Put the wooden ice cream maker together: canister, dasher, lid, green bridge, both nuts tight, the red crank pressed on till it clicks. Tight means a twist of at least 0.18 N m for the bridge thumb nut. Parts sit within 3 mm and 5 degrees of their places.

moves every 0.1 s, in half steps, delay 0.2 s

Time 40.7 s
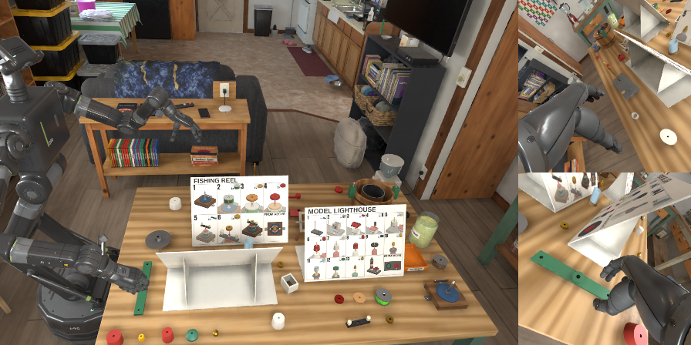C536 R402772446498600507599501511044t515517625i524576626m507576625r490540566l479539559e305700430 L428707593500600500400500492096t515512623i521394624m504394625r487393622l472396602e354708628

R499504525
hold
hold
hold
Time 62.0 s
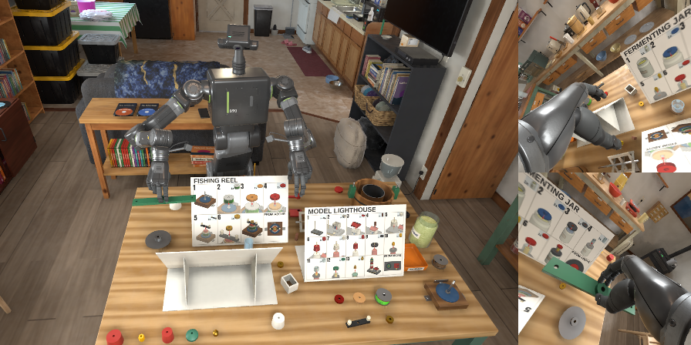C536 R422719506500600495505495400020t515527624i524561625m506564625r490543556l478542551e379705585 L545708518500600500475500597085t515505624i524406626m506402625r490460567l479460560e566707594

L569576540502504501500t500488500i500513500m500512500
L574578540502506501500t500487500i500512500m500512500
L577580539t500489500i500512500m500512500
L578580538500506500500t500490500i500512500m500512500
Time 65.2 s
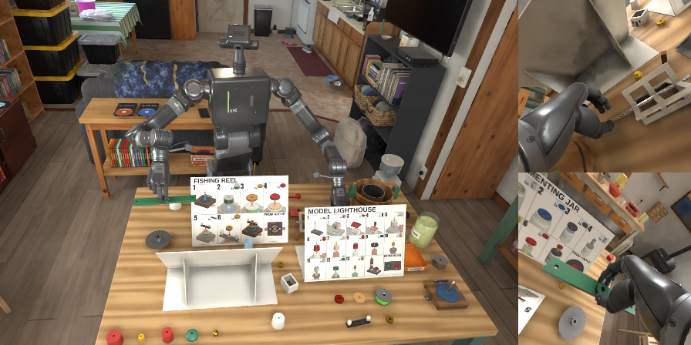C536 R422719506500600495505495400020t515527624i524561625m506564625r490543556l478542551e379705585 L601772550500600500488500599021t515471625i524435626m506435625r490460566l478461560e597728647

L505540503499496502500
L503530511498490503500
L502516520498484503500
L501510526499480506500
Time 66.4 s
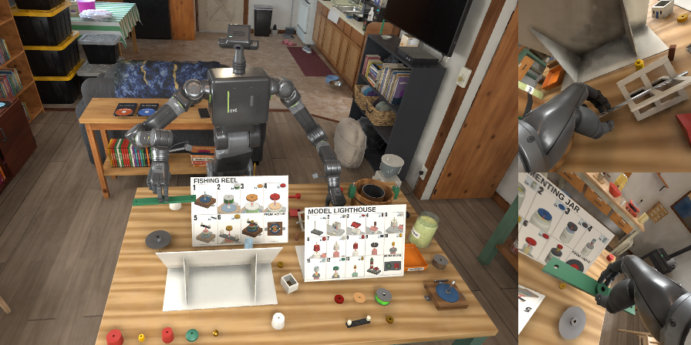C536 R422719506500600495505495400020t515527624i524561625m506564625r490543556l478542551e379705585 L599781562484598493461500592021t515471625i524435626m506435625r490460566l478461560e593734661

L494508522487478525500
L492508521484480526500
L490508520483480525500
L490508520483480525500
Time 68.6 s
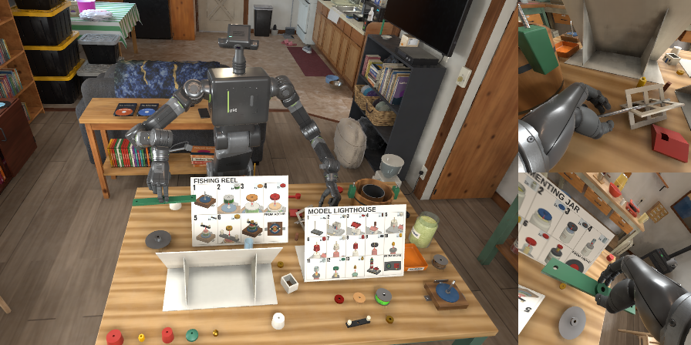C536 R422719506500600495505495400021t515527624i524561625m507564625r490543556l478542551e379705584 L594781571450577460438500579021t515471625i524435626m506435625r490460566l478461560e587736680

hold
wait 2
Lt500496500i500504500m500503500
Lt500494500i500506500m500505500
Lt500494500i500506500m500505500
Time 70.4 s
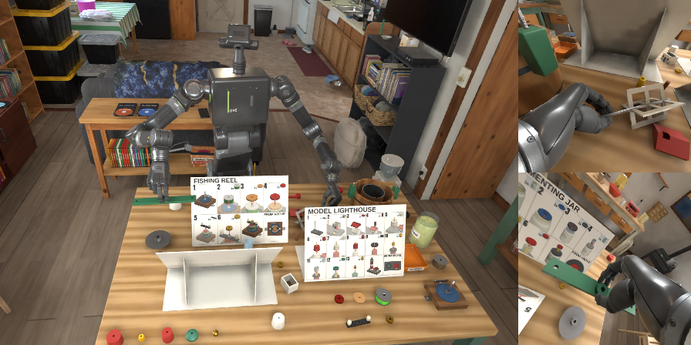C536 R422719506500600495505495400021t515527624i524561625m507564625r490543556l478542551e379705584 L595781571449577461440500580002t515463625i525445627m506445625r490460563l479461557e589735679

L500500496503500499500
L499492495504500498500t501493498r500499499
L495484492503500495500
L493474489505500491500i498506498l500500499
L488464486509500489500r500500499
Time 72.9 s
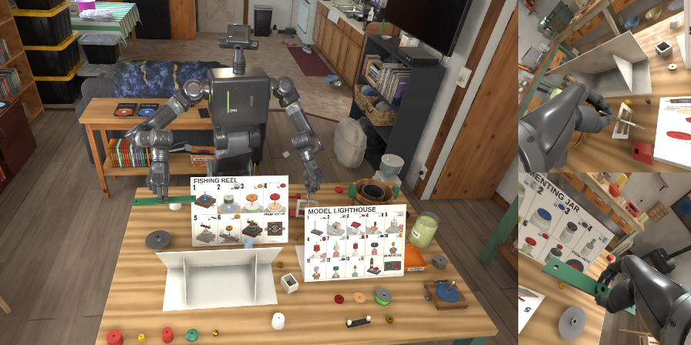C536 R422719506500600495505495400021t515527624i524561625m507564625r490543556l478542551e379705585 L568737550500600500439500579000t516460624i524448626m507445625r490459560l478460554e583730626

hold
hold
L501502494
hold
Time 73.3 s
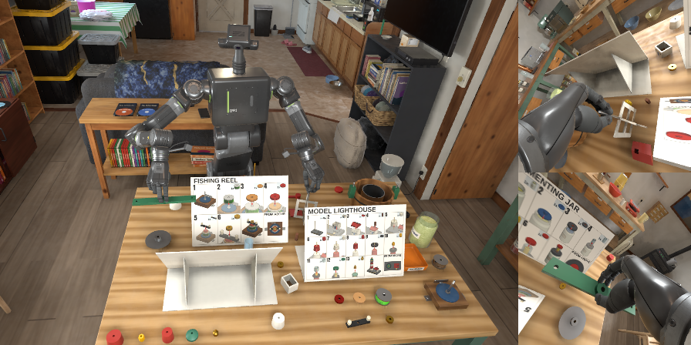C536 R422719506500600495505495400021t515527624i524561625m507564625r490543556l478542551e379705585 L568737550500600500439500580000t516460624i524448626m507445625r490459560l478460554e583730626

hold
hold
L510498495
L519492493
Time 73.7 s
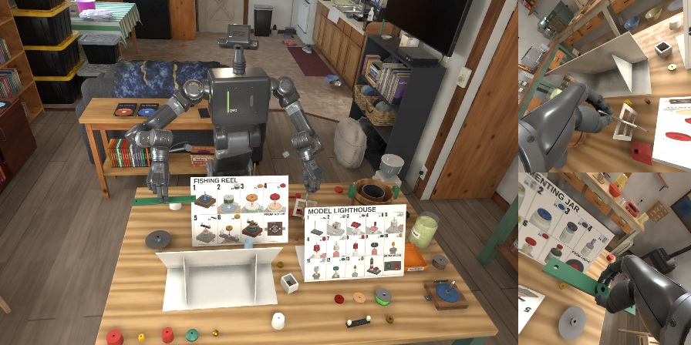C536 R422719506500600495505495400021t515527624i524561625m507564625r490543556l478542551e379705585 L567737550500600500439500580000t516460624i524448626m507445625r490459560l478460554e583730626

L533482487499498502500
L544474485
L560462482498498503500e538478511
L571454482
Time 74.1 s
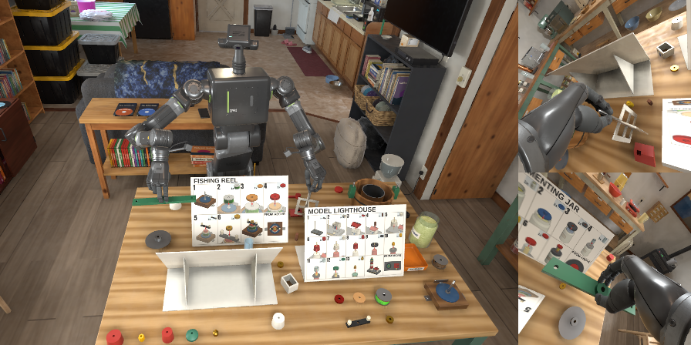C536 R422719506500600495505495400021t515527624i524561625m507564625r490543556l478542551e379705585 L570735549500600500439500579000t516460624i524448626m507445625r490459560l478460554e584729625

L588444483497498505500
L596438484
L602432489499498506500
L604430495
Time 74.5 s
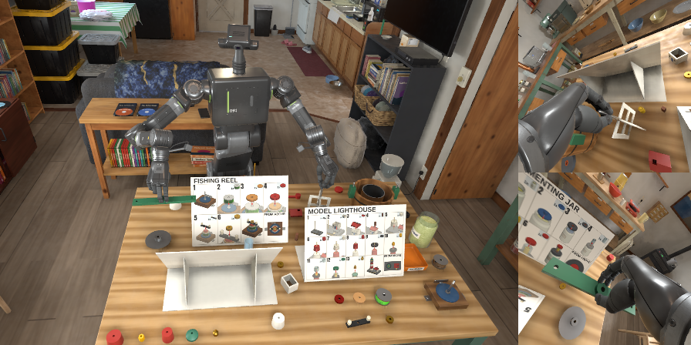C536 R422719506500600495505495400021t515527624i524561625m507564625r490543556l478542551e379705585 L582726547498600499438499579000t516460624i524448626m507445625r490459560l478460554e590723624

L605432500
L606432506499498502500
L607434513
L606438522498498499500
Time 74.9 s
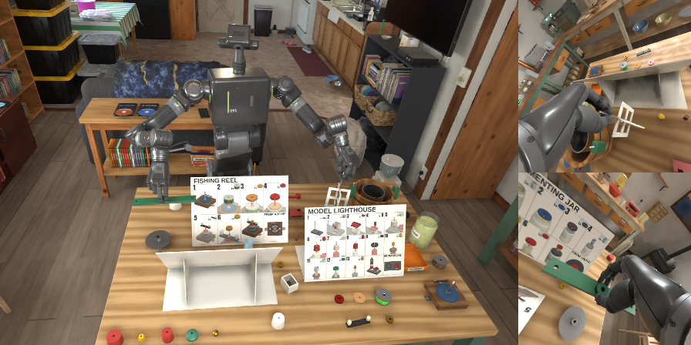C536 R422719506500600495505495400021t515527624i524561625m507564625r490543556l478542551e379705585 L602713546495600498438498578000t516460624i524448626m507445625r490459560l478460554e597714622

L604448533499498497500
L604454540
L598468550501498498500
L594478557502496497500
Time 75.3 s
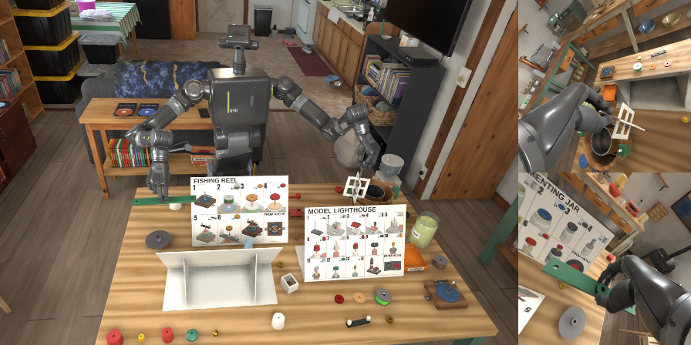C536 R422719506500600495505495400021t515527624i524561625m507564625r490543556l478542551e379705585 L621701551496600498437499578000t516460624i524448626m507445625r490459560l478460554e604705624

Ri499492498 L583494560
L571502557502498497500
L555510548502498497500
L542512539
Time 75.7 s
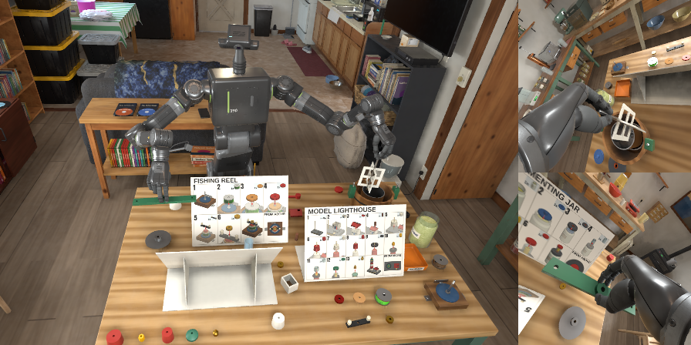C536 R422718506500600495505495400021t515527624i524561625m507564625r490543556l478542551e379705585 L639696562497600499435499576000t516460624i524448626m507445625r490459560l478460554e611700632

L528512527501500498500
L520510517501500498500
L510508506
hold
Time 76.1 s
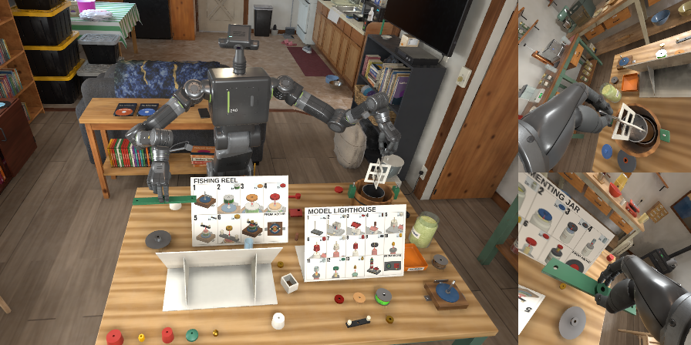C536 R422718507500600495505495400021t515527624i524561626m507564625r490543556l478542551e379705585 L647698571499600500435500576000t516460624i524448626m507445625r490459560l478460554e613701640

hold
hold
hold
L504504493501500503500
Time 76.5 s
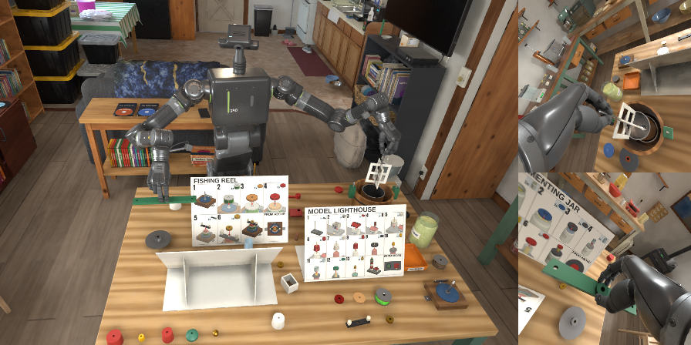C536 R422718506500600495505495400021t515527624i524561626m507564625r490543556l478542551e379705585 L648698573500600500435500576000t516460624i524448626m507445625r490459560l478460554e614702642

L504508493502500504500
L505512491506500506500
L506516490508500507500
L509522489510500511500
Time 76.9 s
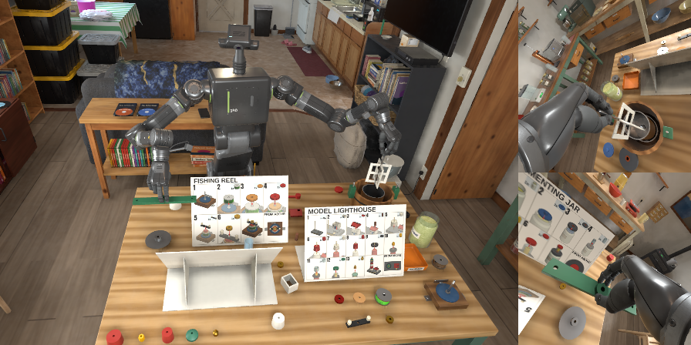C536 R422718506500600495505495400021t515527624i524561626m507564625r490543556l478542551e379705585 L648699573500600501435499576000t516460624i524448626m507445625r490459560l478460554e614701641

L510526487513500513500
L510526487513498513500
L510526487513498513500
L509524489512500512500
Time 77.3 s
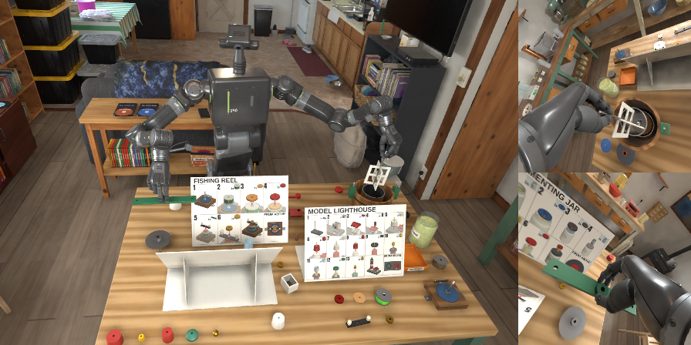C536 R422718506500600495505495400021t515527624i524561626m507564625r490543556l478542551e379705585 L649702572494600507436490576000t516460624i524448626m507445625r490459560l478460554e613700638

L507520488510500511500
L506514490508500507500
L506510490
L507506492
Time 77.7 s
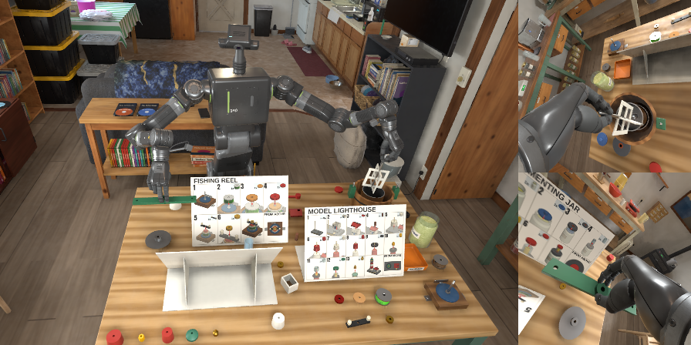C536 R422718506500600495505495400021t515527624i524561626m507564625r490543556l478542551e379705585 L649706571486598515436479574000t516460624i524448626m507445625r490459560l478460554e613698634

hold
hold
L504502493501500503500
hold
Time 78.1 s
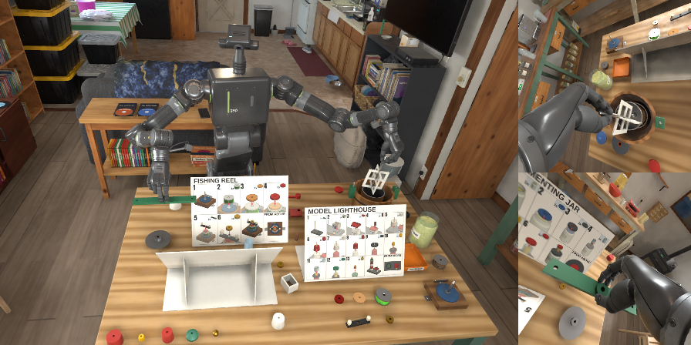C536 R422718506500600495505495400021t515527624i524561626m507564625r490543556l478542551e379705585 L649707571485597517437477574000t516460624i524448626m507445625r490459560l478460554e612697633

hold
hold
hold
hold
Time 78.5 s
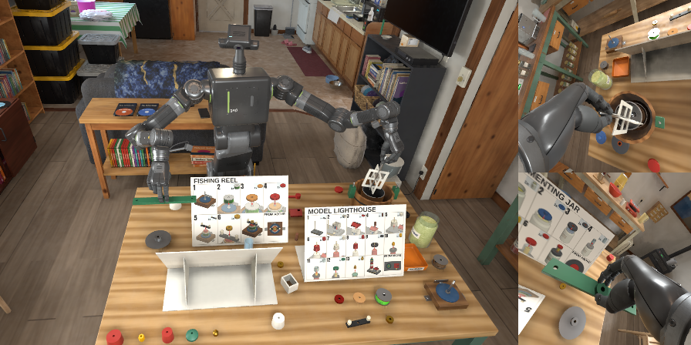C536 R422719506500600495505495400021t515527624i524561626m507564625r490543556l478542551e379705585 L649707571485597518437476574000t516460624i524448626m507445625r490459560l478460554e612697633

L503502495
hold
hold
Ri498491497m500492497
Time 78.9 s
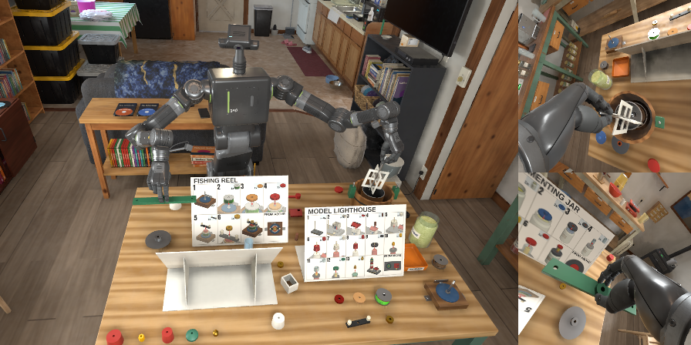C536 R422718506500600495505495400021t515527624i524561626m507564625r490543556l478542551e379705585 L649707571485597518437476574000t516460624i524448626m507445625r490459560l478460554e612697633

hold
hold
L506504494
L506508494
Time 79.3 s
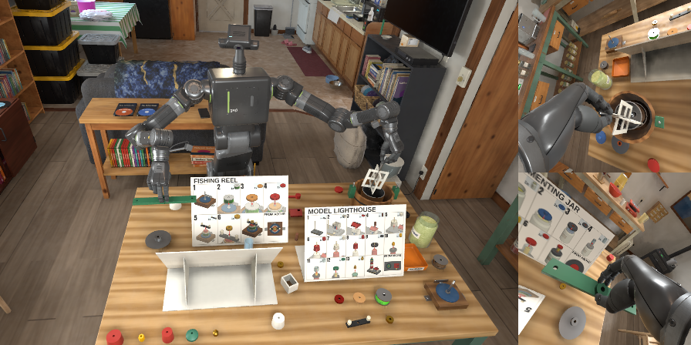C536 R422718506500600495505495400021t515527624i524561626m507564625r490543556l478542551e379705585 L649707571485597518437476574000t516460624i524448626m507445625r490459560l478460554e612697633

L509512494
L510516492
L512514488
L514512485
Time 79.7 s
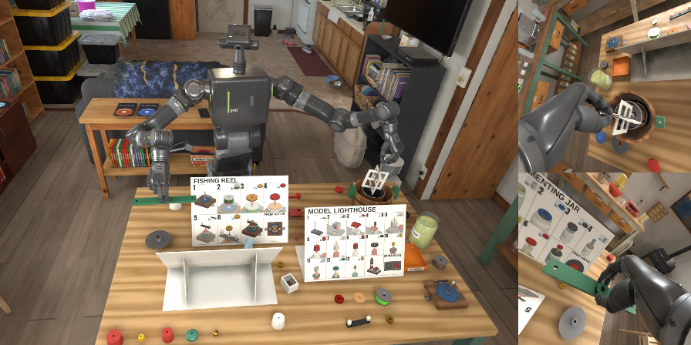C536 R422718506500600495505495400021t515527624i524561626m507564625r490543556l478542551e379705585 L650708571485597518437476574000t516460624i524448626m507445625r490459560l478460554e612697633

L517508480
L519506476
L520504475
L519502476
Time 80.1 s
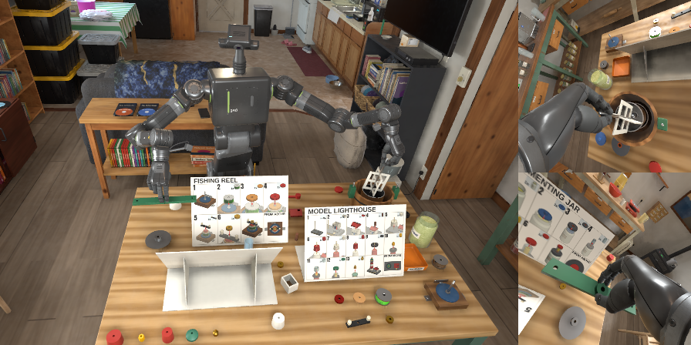C536 R422718506500600495505495400021t515527624i524561626m507564625r490543556l478542551e379705585 L651710570484597518437476574000t516460624i524448626m507445625r490459560l478460554e612697632

L517502480
L513502482
hold
hold
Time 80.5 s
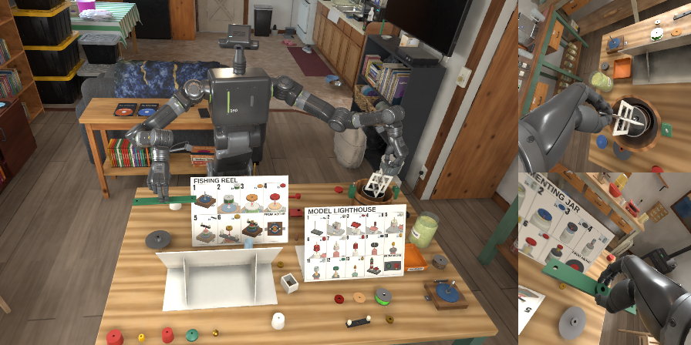C536 R422719506500600495505495400021t515527624i524561626m507564625r490543556l478542551e379705585 L654710567484597518437476574000t516460624i524448626m507445625r490459560l478460554e611694629

hold
L506504494
L505506496
L504508498
L501510498
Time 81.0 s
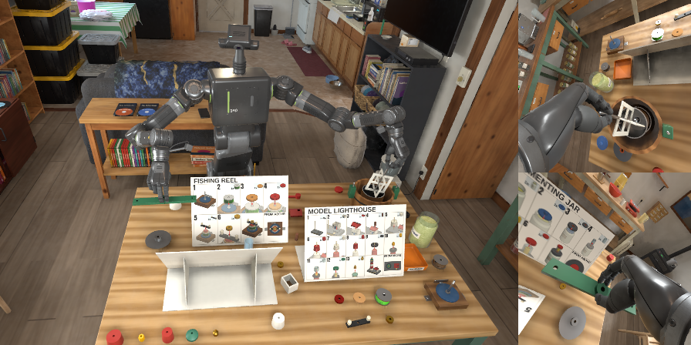C536 R422718506500600495505495400021t515527624i524561626m507564625r490543556l478542551e379705585 L654710566485597518437476574000t516460624i524448626m507445625r490459560l478460554e611694628

L501512498
L502514497
L505512496
L506510494
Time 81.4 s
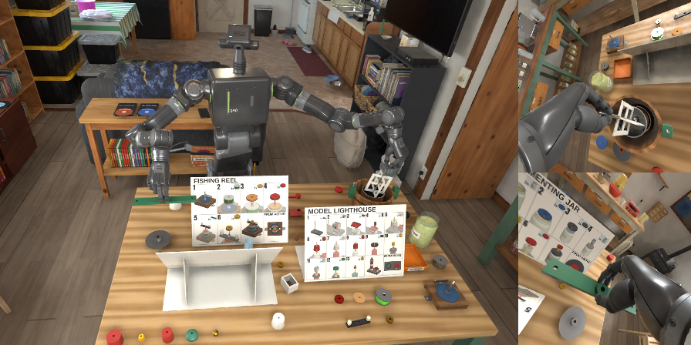C536 R422718506500600495505495400021t515527624i524561626m507564625r490543556l478542551e379705585 L654712567485597518437476574000t516460624i524448626m507445625r490459560l478460554e611695629

hold
hold
hold
L503504495
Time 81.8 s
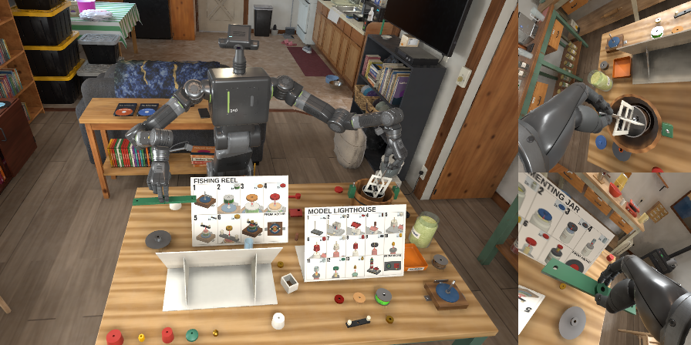C536 R422718506500600495505495400021t515527624i524561626m507564625r490543556l478542551e379705585 L654713567485597518437476574000t516460624i524448626m507445625r490459560l478460554e611696630

L499506497
L495508501
L492512505498498499500
L490518508493498496500
L488522509489500491500
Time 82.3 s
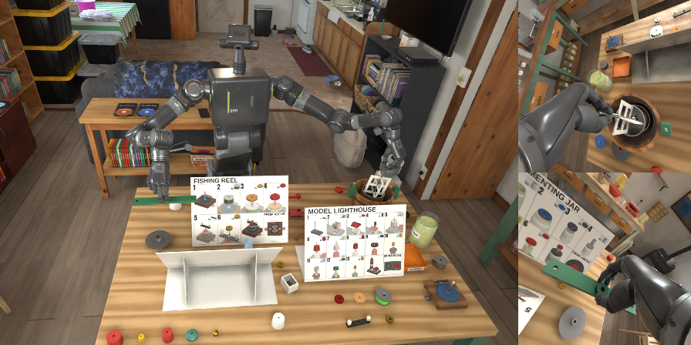C536 R422718506500600495505495400021t515527624i524561626m507564625r490543556l478542551e379705585 L652714568485597518437477574000t516460624i524448626m507445625r490459560l478460554e611697631

L487528511483500485500
L488534509478500482500
L491544506479500485500
L495554504484500488500
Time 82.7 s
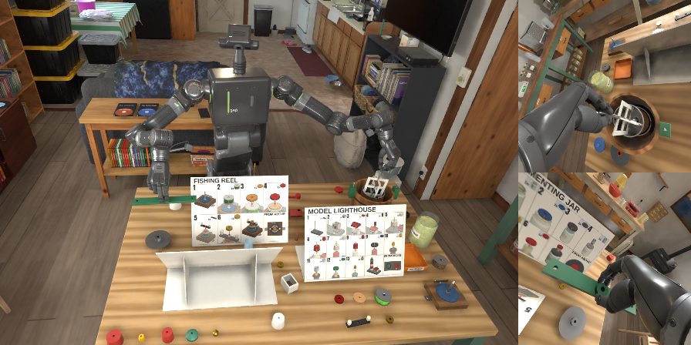C536 R422718506500600495505495400021t515527624i524561626m507564625r490543556l478542551e379705585 L650718571492599510435488575000t516460624i524448626m507445625r490459560l478460554e612705639

L498566499
L500574496
L503570495
L503562495
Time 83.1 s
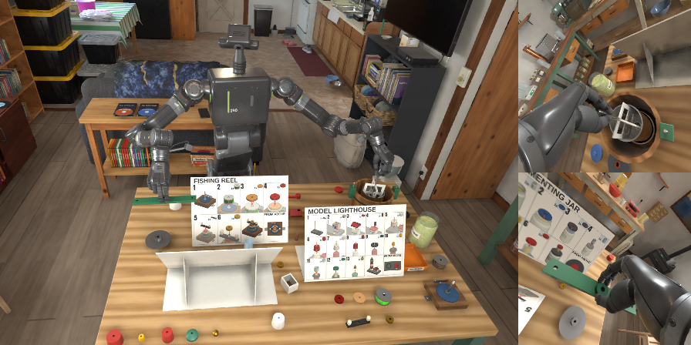C536 R422718507500600495505495400021t515527624i524561626m507564625r490543556l478542551e379705585 L648728572500600500435500576000t516460624i524448626m507445625r490459560l478460554e609714650

L503548495
L503536495
L503524495
L503518495
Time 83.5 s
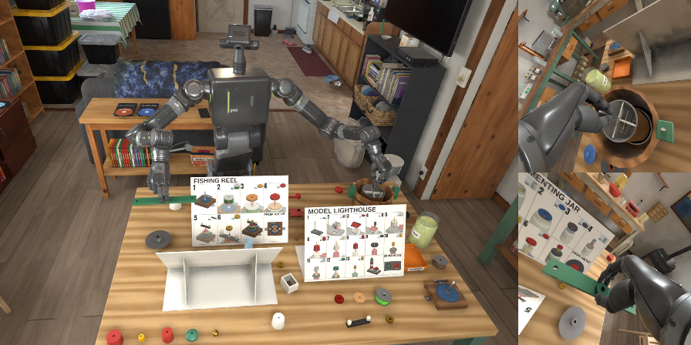C536 R422718506500600495505495400021t515527624i524561626m507564625r490543556l478542551e379705585 L648738572500600501435499576000t516460624i524448626m507445625r490459560l478460554e607718652

hold
hold
hold
Lt501501500i500499500m500501500l501500500
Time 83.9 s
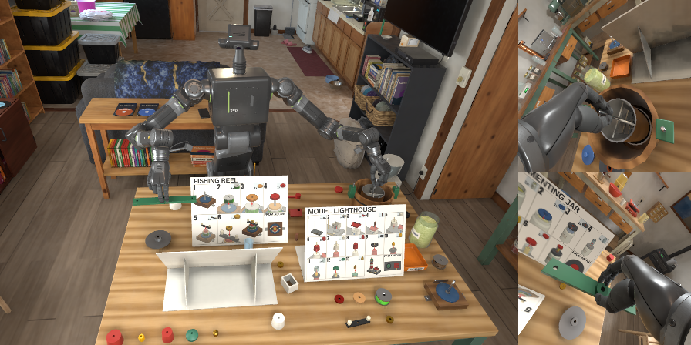C536 R422718506500600495505495400021t515527624i524561626m507564625r490543556l478542551e379705585 L648740572500600501435499576000t516460624i524448626m507445625r490459560l478460554e606720653

Lm500501500
Lt502501500i500499500m500501500
Lt501501499i500499500m500500499
Li500499500
Rt503518495 Lt499501500i500499500
Lt499503500i500499500
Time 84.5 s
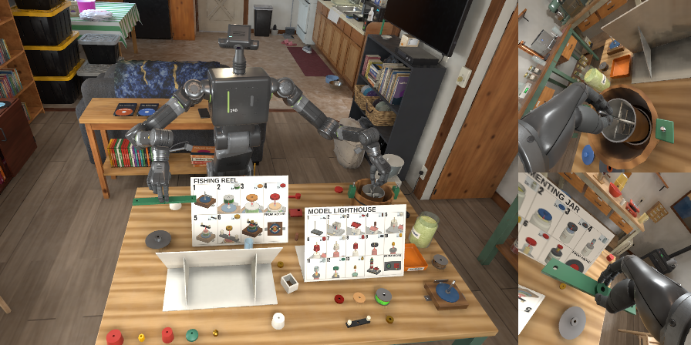C536 R422718506500600495505495400021t515527624i524561626m507564625r490543556l478542551e379705585 L648740572500600501435499576001t517462624i524447626m507445626r490459560l479460554e606720653

Lt499504500i500499500
Lt499503500i500499500
Lt499505500i500499500
Lt498505501i500499500m500500501
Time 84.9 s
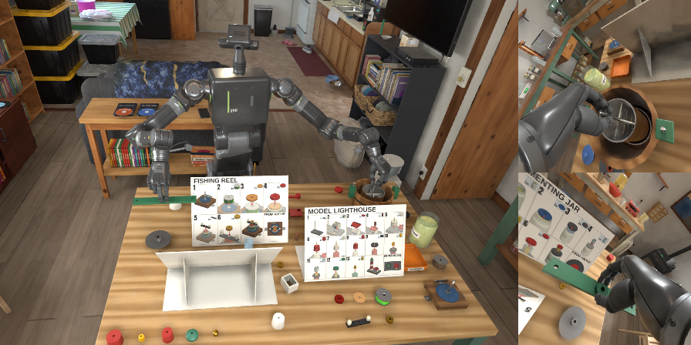C536 R422718506500600495505495400021t516527624i524561626m507564625r490543556l478542551e379705585 L648740572500600501435499576004t517464624i524446626m507445625r490459560l479460554e606720653

Li500499500
Li500499500
Lt500502500i500499500
L503506495t500501500i500499500
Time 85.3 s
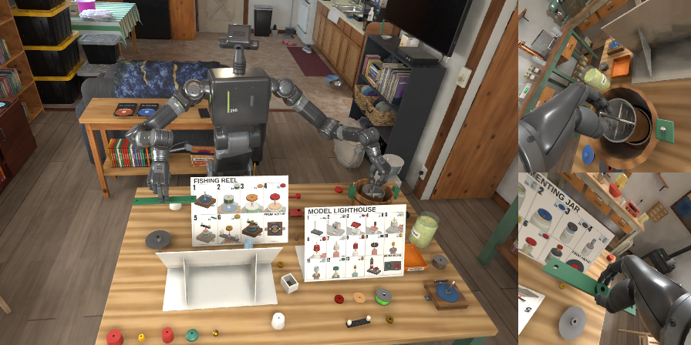C536 R422719506500600495505495400021t516527624i524561626m507564625r490543556l478542551e379705585 L648740572500600501435499576010t515470625i524445626m507445626r490459560l479460554e606720653

L503508495i500499500
Li500499500
Li500499500
Li500499500
Li500499500
Li500499500
L503504495i499493500m500490500r500501505l500501504
L504502493t501503500i499490500m500487500
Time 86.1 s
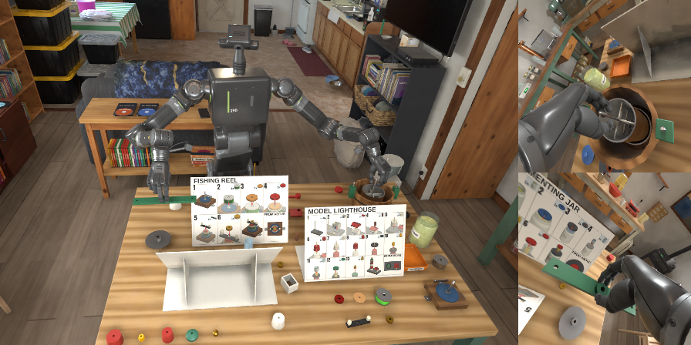C536 R422718506500600495505495400021t516527624i524561626m507564625r490543556l478542551e379705585 L648741572500600501435499576013t514472625i524442625m507445626r490459560l479460554e606720653

L506498494498500499500r500501505l500501504
L507494492
L506482494
L504464493l500500501
